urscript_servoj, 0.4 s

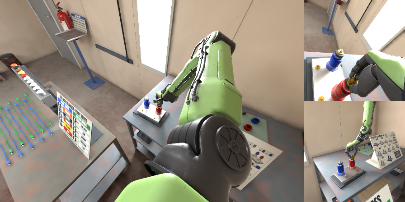R joints -64 106 105 -37 141, 378 -504 986, 4 2 -100, 77 -63 2, 15, tips 10 30 123, 23 59 125, 6 61 125, -10 43 56. Torso joints 879. Base. Head -52 50. Camera 97 -60 1630, 40 -51 -77, -79 -61 0
servoj([-1.1189, 1.8515, 1.8297, -0.6492, 2.4635])
rq_move(216)
set_thumb([0.010, 0.030, 0.123])
set_index([0.023, 0.059, 0.125])
set_middle([0.006, 0.061, 0.125])
set_ring([-0.010, 0.043, 0.056])
set_torso([0.879])
set_base([0.000, 0.000, 0.0000])
set_head([-0.9089, 0.8729])

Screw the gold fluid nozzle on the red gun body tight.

servoj([-1.1206, 1.8523, 1.8289, -0.6472, 2.4645])
rq_move(166)
set_thumb([0.014, 0.022, 0.123])
set_index([0.023, 0.071, 0.125])
set_middle([0.006, 0.070, 0.125])
set_ring([-0.010, 0.042, 0.061])
set_base([0.000, 0.000, 0.0002])
